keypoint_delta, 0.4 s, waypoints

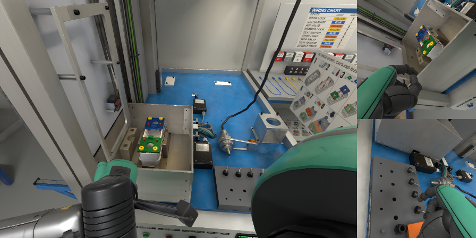R 384 524 344, -1 100 0, -78 -1 62, 63, tips 15 -7 124, 15 99 125, 7 44 74, -9 41 66, -21 39 60. L -128 365 199, -35 93 7, 4 9 -100, 0, tips 33 -78 95, 29 -110 121, 5 -40 64, -10 -37 59, -22 -38 54. Base. Head -36 36. Camera 1437, 1 60 80, 100 -1 0

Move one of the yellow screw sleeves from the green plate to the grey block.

R437461523462503529514497491t500522484i501476482m500500500r500500499l500500500 L500500500499500500499500500t500500500i501501500m500500500r500500501l500500500 B500500500
